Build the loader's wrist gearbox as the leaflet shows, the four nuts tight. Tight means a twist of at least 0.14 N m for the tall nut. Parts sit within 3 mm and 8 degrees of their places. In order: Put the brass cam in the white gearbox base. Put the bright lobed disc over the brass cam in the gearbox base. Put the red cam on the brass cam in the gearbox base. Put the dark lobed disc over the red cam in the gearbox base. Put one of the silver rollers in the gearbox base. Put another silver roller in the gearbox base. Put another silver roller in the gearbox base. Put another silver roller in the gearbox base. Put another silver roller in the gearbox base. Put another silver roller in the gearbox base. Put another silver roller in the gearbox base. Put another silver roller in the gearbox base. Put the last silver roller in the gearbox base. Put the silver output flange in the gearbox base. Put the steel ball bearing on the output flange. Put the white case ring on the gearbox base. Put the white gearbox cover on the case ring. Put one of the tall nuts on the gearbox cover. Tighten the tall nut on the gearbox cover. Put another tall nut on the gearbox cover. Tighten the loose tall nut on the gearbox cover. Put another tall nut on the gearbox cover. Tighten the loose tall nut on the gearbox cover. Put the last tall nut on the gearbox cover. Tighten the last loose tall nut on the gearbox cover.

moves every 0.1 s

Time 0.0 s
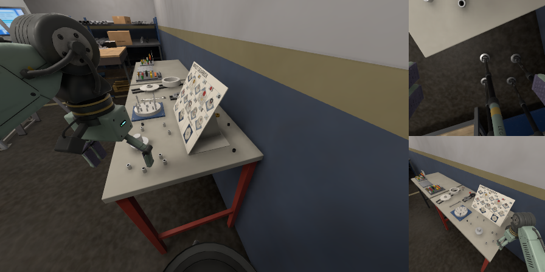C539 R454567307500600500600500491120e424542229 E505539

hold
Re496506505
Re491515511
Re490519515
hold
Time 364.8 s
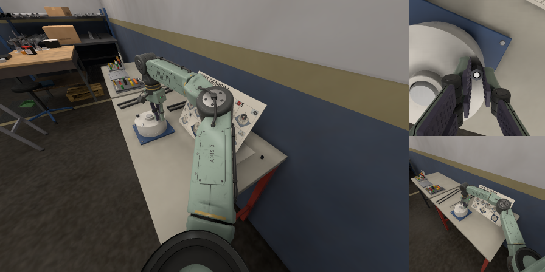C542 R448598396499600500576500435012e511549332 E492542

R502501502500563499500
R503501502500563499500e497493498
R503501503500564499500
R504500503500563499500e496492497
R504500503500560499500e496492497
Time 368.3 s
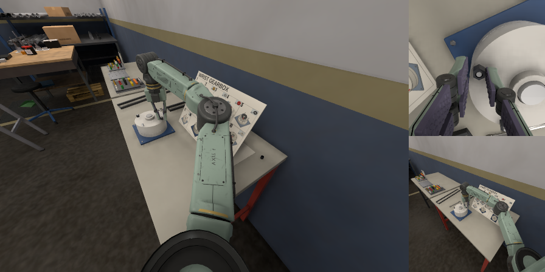C542 R449598398501600500401501483020e509557334 E492542

R499500500500463500500e499502501
R500500500500485500500
hold
hold
R501500501500519500479
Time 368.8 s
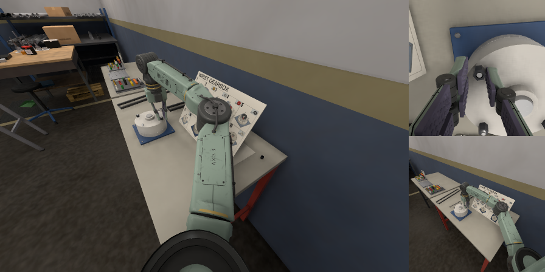C542 R448598398501600500412501453020e509558334 E492542

R502500501500539500500e501497499
R503500501500554500500
R505500501500560500500e503496499
R505500500500563500500e505497498
R505500500500564500500e505495498
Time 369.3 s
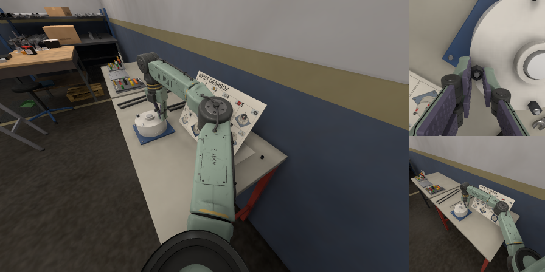C542 R449598398500600500412500547012e510557334 E492542

R505500499500564499500e504495498
R506500498500564499500e505495498
R505500498500563499500e505495498
R505500497499564499500e504495498
R504500497499564499500e503495498
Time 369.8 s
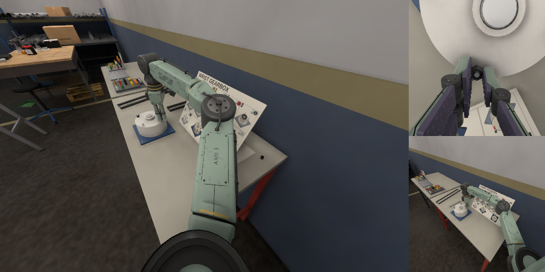C542 R450598397499600500504500600012e512555333 E492542

R503500497499564499500e501495498
R502500497499564499500
R502500497499563499500e500494498
R501500498499563499500
R501500499499563499500e498493498
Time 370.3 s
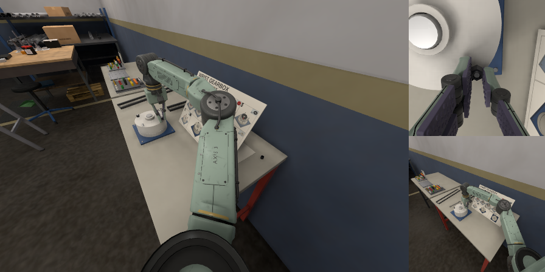C542 R449598396499600500592500540012e513552332 E492542

R500500499499564500500
R500500499500563500500e499493498
R500500499500564500500
R500499500499564500500e496492498
R500499501499563500500
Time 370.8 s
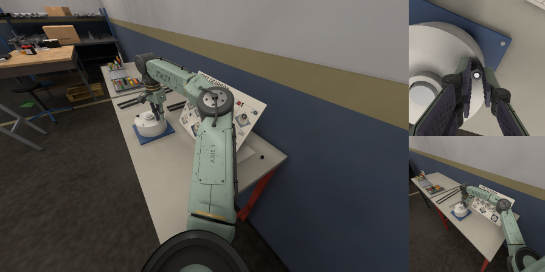C542 R448598396499600500577501436012e511549332 E492542

R500499501499563499500e495493497
R500500502500564499500
R501500502500563499500e496492497
R502500503500564499500
R502500503500560500500e497492497
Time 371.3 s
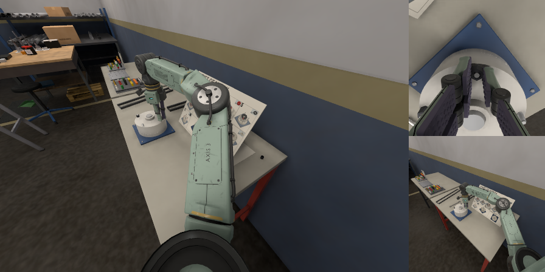C542 R447598397500600500476500403012e509546331 E492542

R502500502500539500500
R502500501500517499500
hold
hold
R502499500500481500515
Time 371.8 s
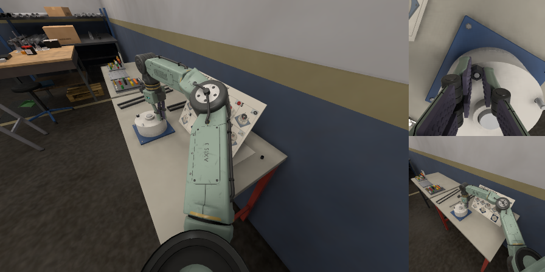C542 R447598397500600500455500411012e508545330 E492542

R502499499500462500509
R502499498500447500500e503504502
R500500497500441500500
R499500497500438500500e503504501
R501500497500437500500
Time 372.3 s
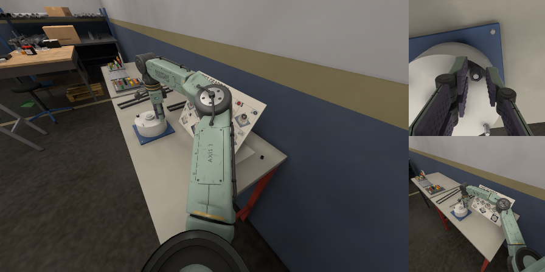C542 R448598396500600500550500413021e510547331 E492542

R502500498500438500500e503505502
R503501498500438500500
R503500499500438500500e503505502
R503500499500437499500
R503500499500436499500e503505501
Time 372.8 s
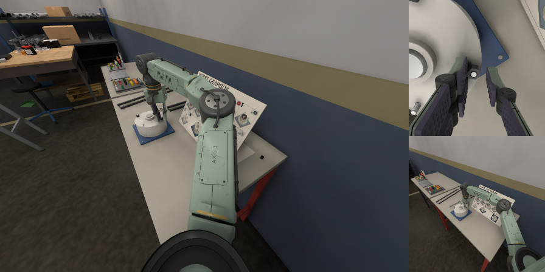C542 R449598395500600500600500496021e512550332 E492542

R503500500500438500500
R502500501499437500500e501505501
R502500502499437500500
R501500502500438500500e498503502
R500501503500438500500
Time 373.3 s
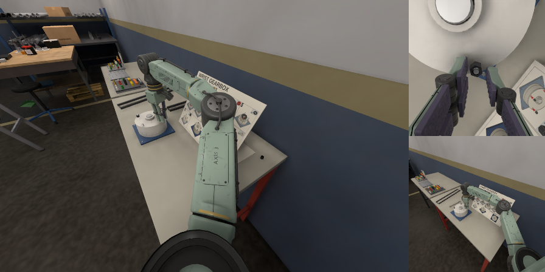C542 R450598396500600500537500593021e513553333 E492542

R500501503500438500500
R500501503500438500500e498505502
R500500503500437500500
R499499503500437500500e497502501
R498500503500437500500
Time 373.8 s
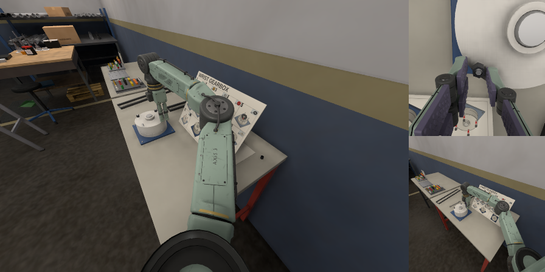C542 R450598398500600500433500574021e511556334 E492542

R498501503500439500500e497502500
R497501501500438500500
R496500500500436500500
R496500499500437500500e498503501
R498501500500442500500e499500500
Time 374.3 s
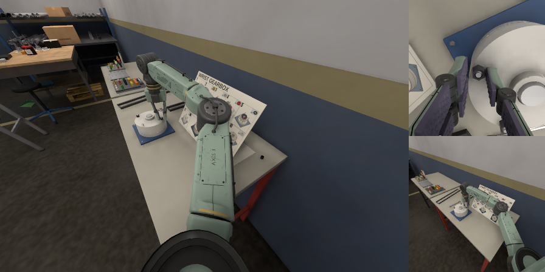C542 R448599398500600500404500473021e509558334 E492542

R499500500500462500500
hold
hold
hold
R501500500500519500478
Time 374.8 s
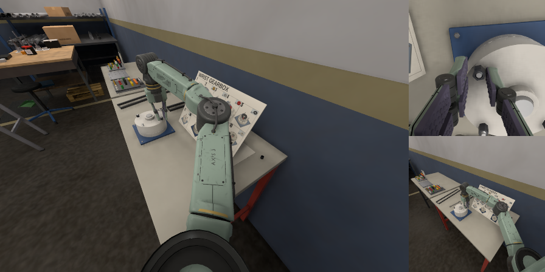C542 R448598398500600500412500453021e509558334 E492542

R502500500500538500500
R503500500500553500500e503497499
R504500501500559500500
R505500501500563500500e504495498
R505499501500562500500e504495498
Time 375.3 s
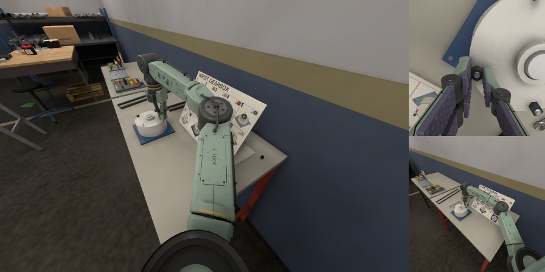C542 R449599398499600500412500547012e510557334 E492542

R505499500500563499500e504495498
R505499499500564499500e504495498
R505498499500563499500e503494498
R504498498500564499500e503494498
R504498498500564499500e503494498
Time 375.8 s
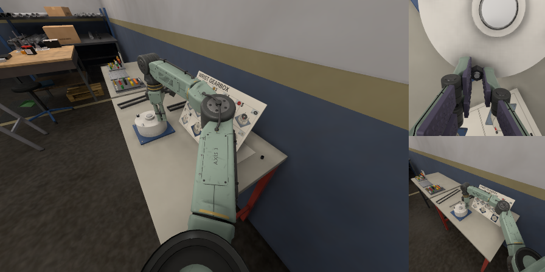C542 R449599397499600500493500600012e512555333 E492542

R503498497500563499500e502494498
R502499497500563499500
R502499497499563499500e500493498
R501499498499562499500
R501499498499564499500e499492497
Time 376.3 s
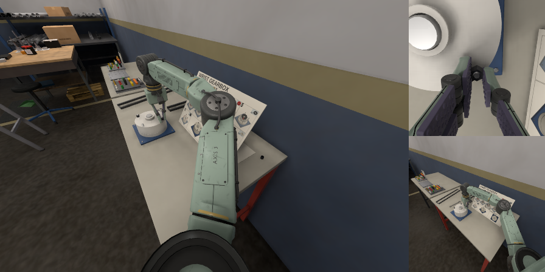C542 R449599396499600500591500540012e512552333 E492542

R500498499500563499500
R500498499500564500500e498492498
R500498499500563500500
R500498500500564500500e497492498
R500498500499563500500
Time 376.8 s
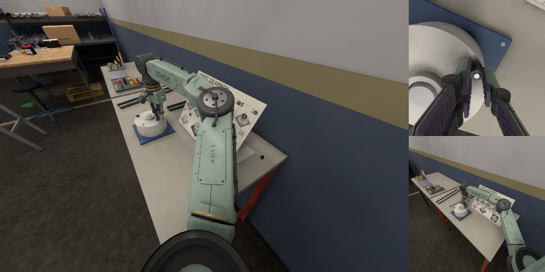C542 R448599396499600501576501435012e511549332 E492542

R500498501500564500500e495492499
R500498502500562499500
R500498503500564499500e493491497
R501498503500563500500
R502498503500558500500e496492497
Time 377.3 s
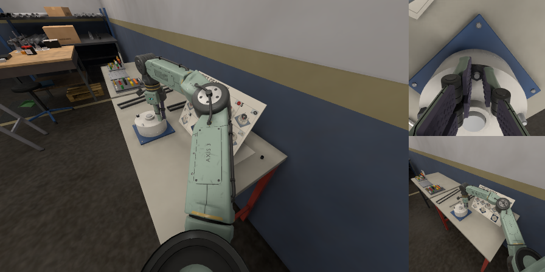C542 R447599397500600500475500403012e509546331 E492542

R502498502500538500500
R501498502500515499500
R501498501
hold
R501498501501497500514
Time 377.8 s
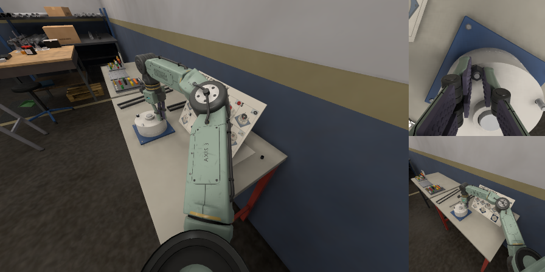C542 R447599397500600499454500411012e508545330 E492542

R501498500501481500508
R501499498501463500500
R500500496500449500500e504504502
R500500497500441499500e503503501
R501499497500437499500
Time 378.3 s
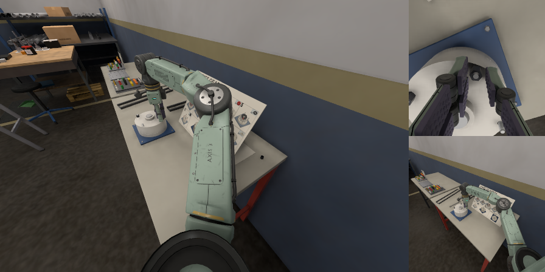C542 R448598396500600500518500402020e510547331 E492542

R502500498500437500500e504506502
R502501498499437500500
R503500498500437499500e504505501
R503500498500437499500
R504500499500436500500e505505502
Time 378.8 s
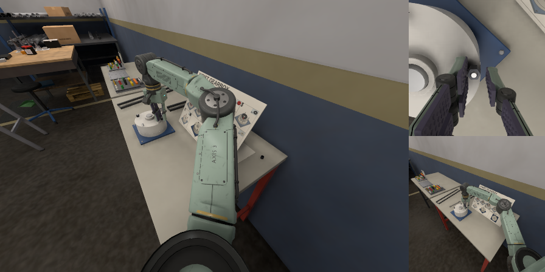C542 R449598395500600501599500485021e512550332 E492542

R503501499499437500500e503505502
R503500500500438499500
R503501501500438499500e501506502
R503501502500437499500
R502500503500438499500e499505502
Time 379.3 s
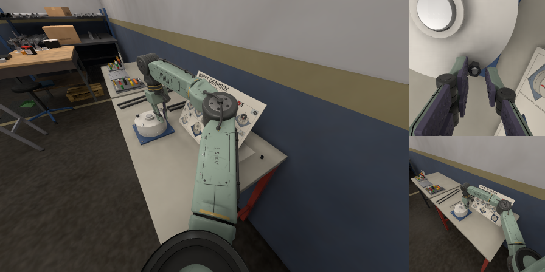C542 R450599396500600501566499575020e513553333 E492542

R501500503500437499500
R500500503500438500500e498504502
R500500504500438500500
R499499504500438500500e496503501
R498499503500437499500e495503501
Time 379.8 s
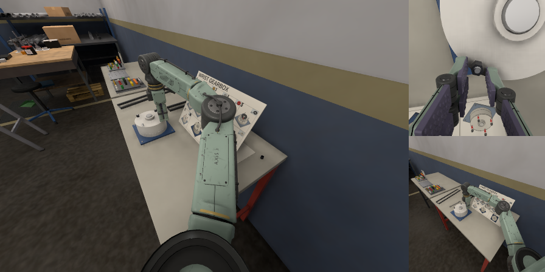C542 R450598398500600501452499588020e512556334 E492542

R497500502500437499500
R497500501500437500500e496503502
R498500501500437500500
R498499501500437500500e497501501
R497500499500437499500
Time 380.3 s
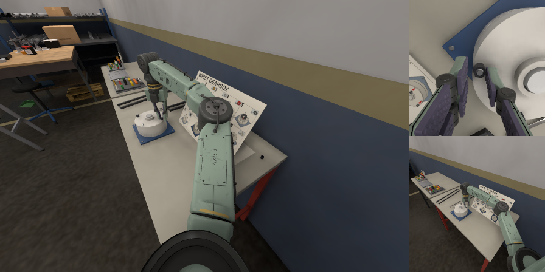C542 R449598398500600500400500495021e510558334 E492542

R497500499500441499500
R498500499500462500500
R499500500500485500500
hold
hold
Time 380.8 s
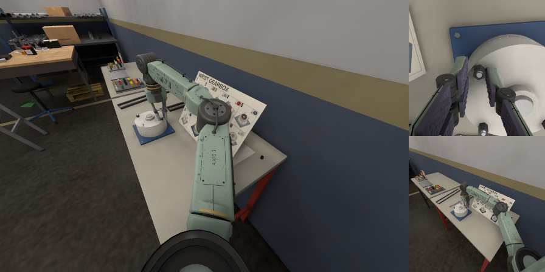C542 R448598398500600500413500451020e509559335 E492542

R501500500500518500479e502495498
R502500500500536500500
R503499501500550501500
R504499501500556501500e504497499
R505499501500558500500e504495498
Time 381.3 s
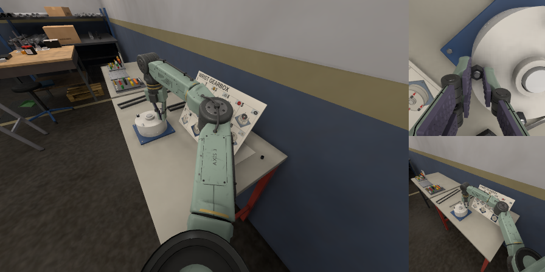C542 R449598398499600500401499511012e511558334 E492542

R505499500500559499500e503495498
R505499499500559499500e504496498
R505499499500559500500e504496499
R504499499500558500500e504496498
R504499498500559500500e503495499
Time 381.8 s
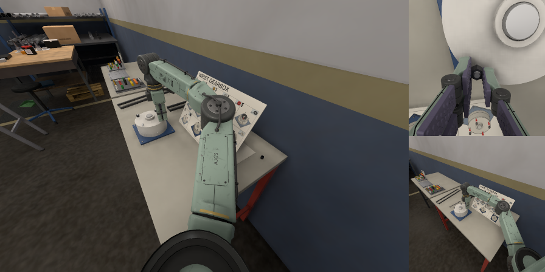C542 R449598397499600501469499595012e512556334 E492542

R503499498499560500500e503496498
R502499497499560500500
R502498497499559499500e500494498
R502498497499558499500
R501498498499558500500e500493498
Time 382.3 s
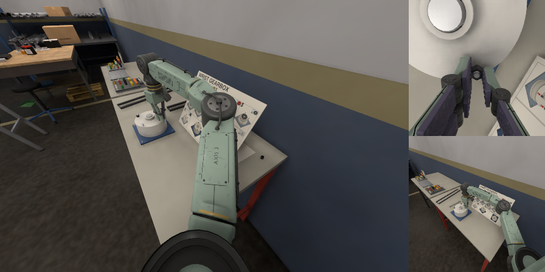C542 R449598396499600501567500574012e513553333 E492542

R500498498500559500500
R500498498500559500500e499492498
R499499498499559500500
R499499498499558500500
R499499499499560500500e497493498
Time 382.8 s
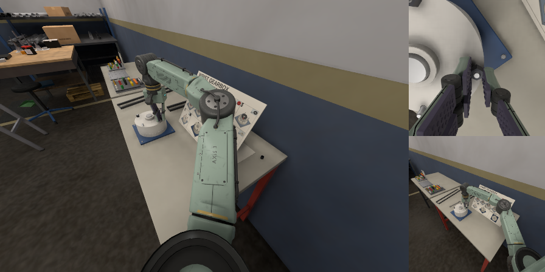C542 R448598395499600501598501480012e512551332 E492542

R499499499500559500500
R499498500500559500500
R499498501499559500500e495493498
R500498501499558500500
R500498502500558500500e496492497
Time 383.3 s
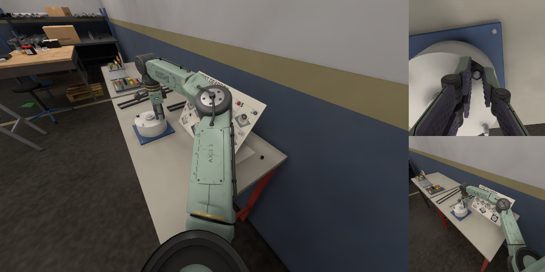C542 R447599396500600500542500409012e510548331 E492542

R501498502500556500500
R501498501500537500500
hold
hold
hold
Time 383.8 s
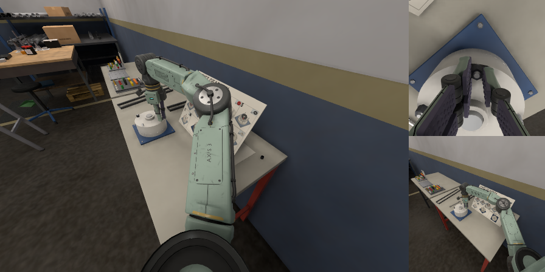C542 R447599397499600500491500400012e509546331 E492542

R501498500500500500515
R501498500500500499508
hold
R499500500500500500500
hold
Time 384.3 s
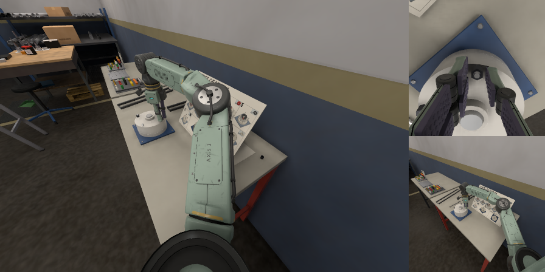C542 R448598397500600500490500400020e509546331 E492542

hold
R500500499500484500500
R500501498500467500500e502501500
R501501498500454500500
R501500498500449500500
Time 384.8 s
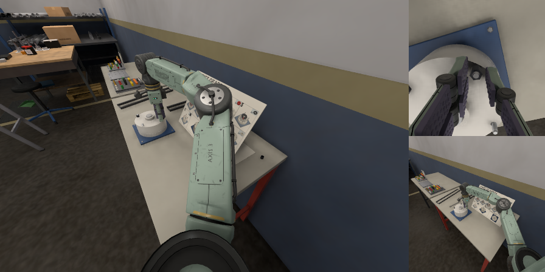C542 R448598396500600500537500407020e510547331 E492542

R501500498500446500500e503505502
R502500498501445499500
R502500498501446499500
R502501499500445500500e504505501
R502501500499446500500
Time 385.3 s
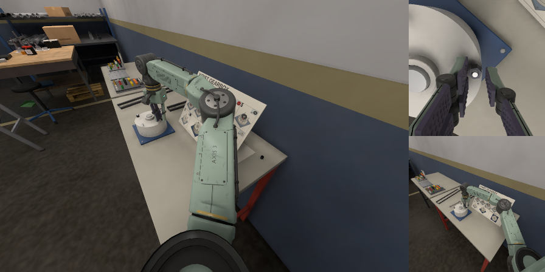C542 R449598395500600501598501479020e512550332 E492542

R503499500500447499500
R503499499500445499500e502504501
R503500500500446500500
R502500501500445500500
R502500501500450500500e500504502
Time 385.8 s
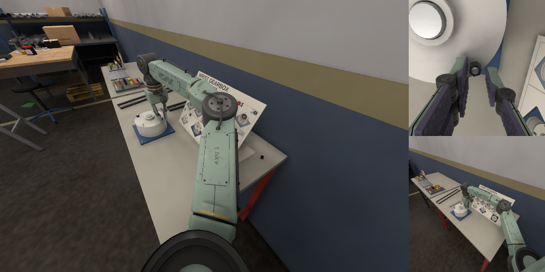C542 R450598396500600500573500568020e513553333 E492542

R501500501500467500500
hold
hold
hold
R499500500500516500479
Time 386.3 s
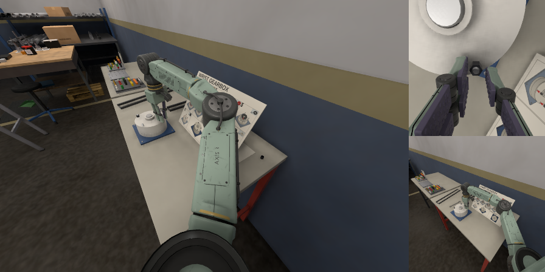C542 R450598396500600500559500581020e513553333 E492542

R498499499500533500500e497495500
R497500499500546500500
R498500499500550500500
R498500500500553500500e498494498
R498500500500554500500
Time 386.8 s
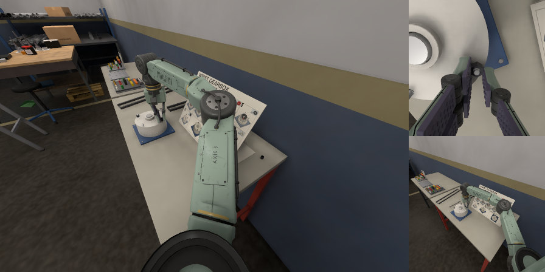C542 R449598395500600500598500518012e512552332 E492542

R499500501500554500500e497493498
R499500502500555500500
R500500503500554500500
R501500503500556500500e497493498
R501500504500555500500
